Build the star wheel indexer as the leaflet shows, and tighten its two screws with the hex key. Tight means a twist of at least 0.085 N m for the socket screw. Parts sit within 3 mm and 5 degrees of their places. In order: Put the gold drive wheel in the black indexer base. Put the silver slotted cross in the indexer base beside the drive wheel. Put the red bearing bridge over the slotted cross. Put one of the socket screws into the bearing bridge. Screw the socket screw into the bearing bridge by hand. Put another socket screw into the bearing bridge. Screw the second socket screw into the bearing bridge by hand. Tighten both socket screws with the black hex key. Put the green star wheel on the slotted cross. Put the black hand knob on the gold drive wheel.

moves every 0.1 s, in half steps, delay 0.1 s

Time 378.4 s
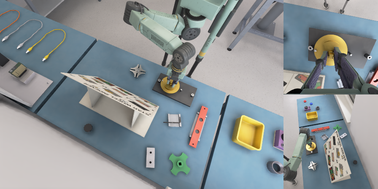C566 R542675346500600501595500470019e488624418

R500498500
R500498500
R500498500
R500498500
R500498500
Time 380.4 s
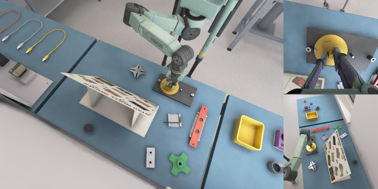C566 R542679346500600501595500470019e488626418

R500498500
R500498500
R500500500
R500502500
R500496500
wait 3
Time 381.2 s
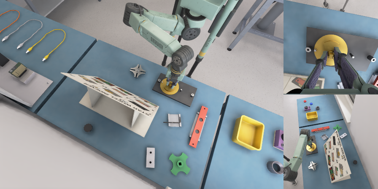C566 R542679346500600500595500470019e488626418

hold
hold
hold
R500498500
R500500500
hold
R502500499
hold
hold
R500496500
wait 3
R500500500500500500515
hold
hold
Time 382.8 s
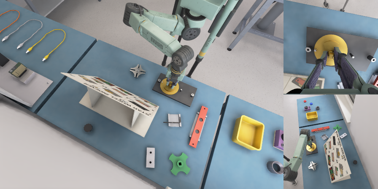C566 R542679346500600501595500470025e488626418

hold
hold
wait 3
R500488500498500501496
R498474501497502500500
R497460503499504498500
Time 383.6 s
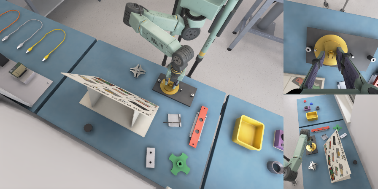C566 R542677346500600500595500470032e488625419

R494456505499508498500
R488470507500516500500
R479486512500522500500
R463494521500526500500
R451494528500526500500
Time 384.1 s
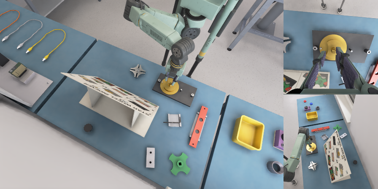C566 R538670349500600499591499458030e489622425

R440494534500528500500
R434496537500528500500
R425500541500528500500e505506574
R424502543501526502500
R425500544501526502500
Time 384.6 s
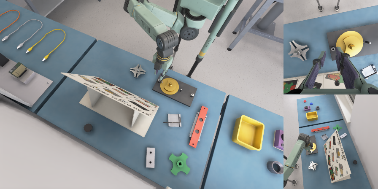C566 R520669358500600498577499436030e489624444

R424500543500528500500
R428500542500528500500
R434504539503526500500
R445516530501520502500
R454526526500514500500
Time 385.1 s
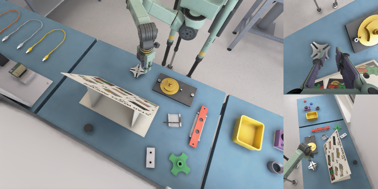C566 R501670369500600499559499419030e491628458

R464528519500510500500
R477522514501506502500
R488510507
hold
hold
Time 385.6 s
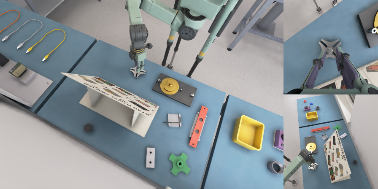C566 R494675373500600499553500415030e492631462

hold
hold
R499504498
R499508498e503498503
R500512500
R500514503
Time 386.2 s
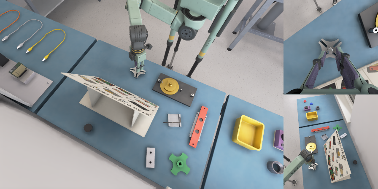C566 R494676373500600500554500416030e492631462

R498518501
R498522501
R498520501
R498518501
R498514501
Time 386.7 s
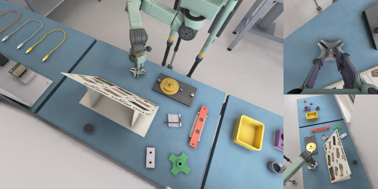C566 R494681373500600499554500416030e491634463

R500510500
R500504500
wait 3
R500502500
hold
R500502500
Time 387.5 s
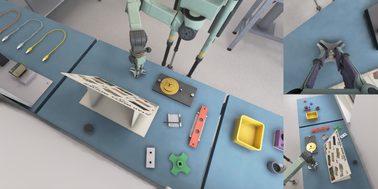C566 R494683373500600499554500416030e491635463

R500502500
hold
R500502500
R500504500
hold
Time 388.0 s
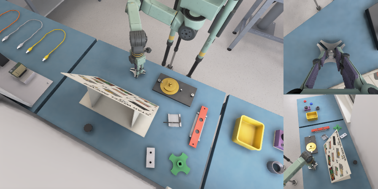C566 R494683373500600499554500416030e491635463

hold
hold
R502504499
hold
R500500500
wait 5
R500500500500502500470
hold
hold
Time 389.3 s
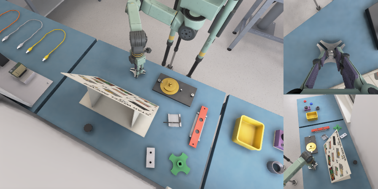C566 R494683373500600500553500415023e491635463

hold
hold
hold
hold
hold
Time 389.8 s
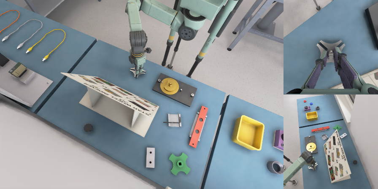C566 R494683373500600500553500415019e491635463

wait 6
R500488500
R500472500500498500500
R502456499
R503446497500498500500
R509450495500496500500
R515456490500492500500
